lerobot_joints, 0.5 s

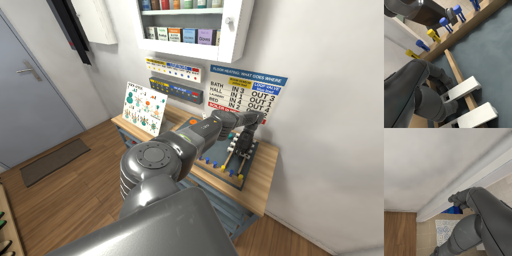R joints 126 23 -75 56 -99 101 -148, 541 -176 609, -1 0 -100, 100 0 -1, 96, tips 15 -12 123, 21 106 124, 4 106 125, -13 107 122, -28 104 102. L joints 72 31 -89 23 106 -107 -157, 473 399 41, -1 0 -100, 85 52 -1, 16, tips 15 -31 124, 24 -61 125, 6 -62 125, -10 -40 64, -21 -39 59. Torso joints 396. Base. Head 65 40. Camera 29 78 637, 32 69 -65, 90 -43 0
{"right_j1.pos": 126.0, "right_j2.pos": 22.9, "right_j3.pos": -75.3, "right_j4.pos": 55.7, "right_j5.pos": -98.7, "right_j6.pos": 101.3, "right_j7.pos": -148.2, "right_grip.pos": 100, "right_thumb_x.pos": 15.0, "right_thumb_y.pos": -11.9, "right_thumb_z.pos": 123.1, "right_index_x.pos": 21.1, "right_index_y.pos": 105.6, "right_index_z.pos": 124.2, "right_middle_x.pos": 4.0, "right_middle_y.pos": 106.2, "right_middle_z.pos": 125.3, "right_ring_x.pos": -12.5, "right_ring_y.pos": 106.7, "right_ring_z.pos": 121.6, "right_little_x.pos": -28.2, "right_little_y.pos": 104.3, "right_little_z.pos": 102.2, "left_j1.pos": 72.0, "left_j2.pos": 31.3, "left_j3.pos": -88.9, "left_j4.pos": 22.9, "left_j5.pos": 105.8, "left_j6.pos": -107.1, "left_j7.pos": -157.4, "left_grip.pos": 17, "left_thumb_x.pos": 14.8, "left_thumb_y.pos": -30.6, "left_thumb_z.pos": 124.0, "left_index_x.pos": 23.8, "left_index_y.pos": -61.2, "left_index_z.pos": 125.4, "left_middle_x.pos": 6.0, "left_middle_y.pos": -61.7, "left_middle_z.pos": 125.0, "left_ring_x.pos": -9.9, "left_ring_y.pos": -40.3, "left_ring_z.pos": 64.3, "left_little_x.pos": -21.2, "left_little_y.pos": -39.4, "left_little_z.pos": 58.5, "t1.pos": 396.2, "forward.pos": 0.0, "left.pos": 0.0, "turn_left.pos": 0.0, "pan.pos": 64.8, "tilt.pos": 40.5}

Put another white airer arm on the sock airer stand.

{"right_j1.pos": 126.0, "right_j2.pos": 22.9, "right_j3.pos": -75.3, "right_j4.pos": 55.9, "right_j5.pos": -98.7, "right_j6.pos": 101.4, "right_j7.pos": -148.0, "right_grip.pos": 100, "right_thumb_x.pos": 14.9, "right_thumb_y.pos": -11.9, "right_thumb_z.pos": 123.1, "right_index_x.pos": 21.1, "right_index_y.pos": 105.6, "right_index_z.pos": 124.2, "right_middle_x.pos": 3.9, "right_middle_y.pos": 106.2, "right_middle_z.pos": 125.3, "right_ring_x.pos": -12.6, "right_ring_y.pos": 106.7, "right_ring_z.pos": 121.6, "right_little_x.pos": -28.2, "right_little_y.pos": 104.3, "right_little_z.pos": 102.2, "left_j1.pos": 74.3, "left_j2.pos": 42.2, "left_j3.pos": -85.2, "left_j4.pos": 37.5, "left_j5.pos": 110.0, "left_j6.pos": -106.7, "left_j7.pos": -141.7, "left_grip.pos": 0, "left_thumb_x.pos": 16.9, "left_thumb_y.pos": -48.1, "left_thumb_z.pos": 118.4, "left_index_x.pos": 22.9, "left_index_y.pos": -53.4, "left_index_z.pos": 122.3, "left_middle_x.pos": 5.9, "left_middle_y.pos": -53.7, "left_middle_z.pos": 121.8, "left_ring_x.pos": -9.8, "left_ring_y.pos": -40.3, "left_ring_z.pos": 60.0, "left_little_x.pos": -20.4, "left_little_y.pos": -39.4, "left_little_z.pos": 55.0, "t1.pos": 396.2, "forward.pos": 0.0, "left.pos": 0.1, "turn_left.pos": 0.0, "pan.pos": 64.7, "tilt.pos": 40.5}
